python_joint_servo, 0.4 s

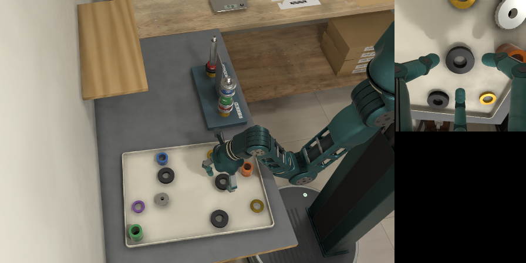R joints 2 15 132 -14 -108 -169, 438 -39 58, 0 -1 -100, -93 38 0, 72, tips 0 -44 153, 39 23 152, -38 22 153. Torso joints 654. Base. Camera 645 484 1124, -12 -55 -83, -98 19 2
arm.servo_j([0.039, 0.260, 2.310, -0.236, -1.892, -2.951])
arm.gripper.move(0.072)
arm.move_thumb(0.000, -0.044, 0.153)
arm.move_index(0.039, 0.023, 0.152)
arm.move_middle(-0.038, 0.022, 0.153)
torso.move(0.654)
base.move(0.000, 0.000, 0.000)

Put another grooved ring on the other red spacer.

arm.servo_j([0.039, 0.177, 2.245, -0.228, -1.746, -2.916])
arm.gripper.move(0.062)
arm.move_thumb(0.000, -0.040, 0.153)
arm.move_index(0.035, 0.020, 0.153)
arm.move_middle(-0.035, 0.020, 0.153)
